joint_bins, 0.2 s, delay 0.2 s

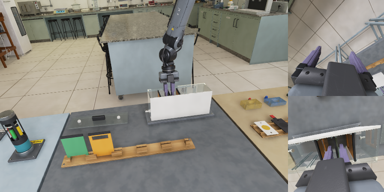R joints -16 87 -77 70 10 25 40, 52 -690 935, 11 14 -98, 79 -61 0, 24. L joints 35 -14 -25 68 11 -106 17, 568 -7 1131, 0 0 -100, 0 -100 0, 94. Torso joints 679. Base. Camera 708 -177 1415, -58 -64 -50, -71 70 -7

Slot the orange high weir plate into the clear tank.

130 143 130 143 126 128 137 82 128 128 128 128 128 128 128 255 128 128 128 128
